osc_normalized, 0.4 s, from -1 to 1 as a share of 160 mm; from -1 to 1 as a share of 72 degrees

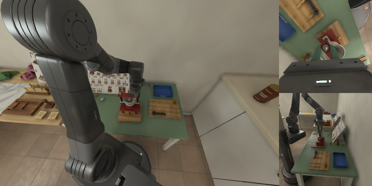R 89 -442 238, 0 0 -100, 9 100 0, 30. Base. Head -61 50. Camera -133 -69 776, 31 -56 -77, -88 -48 0

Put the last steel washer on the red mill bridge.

[-0.087, -0.046, 0.185, 0.006, 0.019, -0.059, 0.45, 0.000, 0.000, 0.000, 0.000, 0.000]
